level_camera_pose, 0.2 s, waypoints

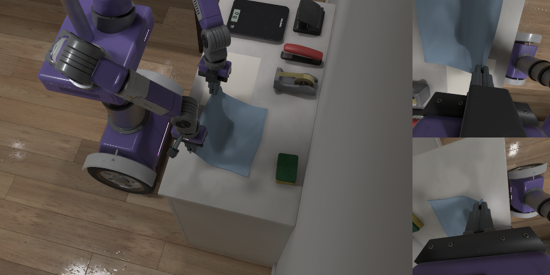R -118 1290 583, 0 100 0, -95 0 32, 5. L -48 1290 788, -7 98 -18, -95 0 32, 5. Camera 2199, -5 90 43, 100 6 0
R471822396500600500405500532005 L488822447493598482405500532005

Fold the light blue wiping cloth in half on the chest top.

R473822395500600500405500532006 L491822446494598482405500532006
